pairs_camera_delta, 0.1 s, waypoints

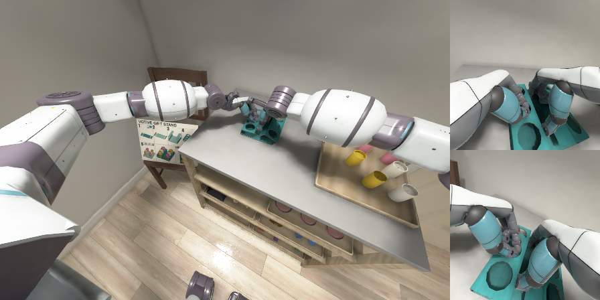R 185 -129 753, -16 55 82, 44 -71 55, 53, tips 22 7 153, 21 107 155, 8 54 93. L 151 -150 753, 60 69 40, -45 71 -55, 0, tips 21 -51 152, 25 -66 154, 9 -54 91. Base. Head 22 52. Camera 1376, 0 -62 -79

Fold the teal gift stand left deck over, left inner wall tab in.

R: position x=+1 y=+4 z=+5 rotation rx=-0.1 ry=-0.2 rz=+0.1 grip=+4 thumb thumb_x=+0 thumb_y=-2 thumb_z=-1 index index_x=+1 index_y=+4 index_z=-1 middle middle_x=+0 middle_y=+1 middle_z=-1 | L: position x=+3 y=+7 z=+7 rotation rx=-0.3 ry=-0.6 rz=+0.0 thumb thumb_x=+0 thumb_y=+5 thumb_z=+0 index index_x=-1 index_y=-3 index_z=+1 middle middle_x=+0 middle_y=+0 middle_z=+0 | base forward=+0 left=+0 turn_left=+0.0 | head pan=-0.1 tilt=-0.1
